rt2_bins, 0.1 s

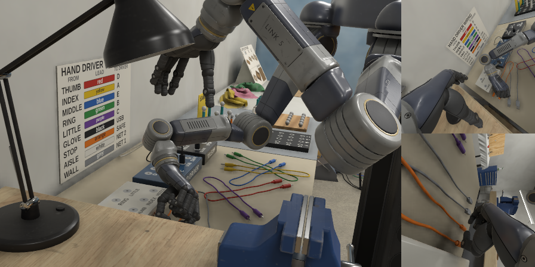R 494 109 22, 34 57 -75, -86 52 0, 9, tips 17 30 107, 18 64 108, 6 43 75, -10 40 66, -21 39 60. L 480 169 338, 5 1 -100, -59 81 -2, 96, tips 15 12 123, 21 -106 124, 4 -106 125, -13 -107 122, -28 -104 102. Base. Camera 578 980 500, -15 -95 -28, -99 14 6

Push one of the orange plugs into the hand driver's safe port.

0 129 129 124 128 127 127 232 128 128 128 128 128 128 128 128 128 128 128 128 128 128 128 128 128 128 128 128 128 0 128 128 128 128 128 128 128 128 128 128 128 128 128 128 128 128 128 128
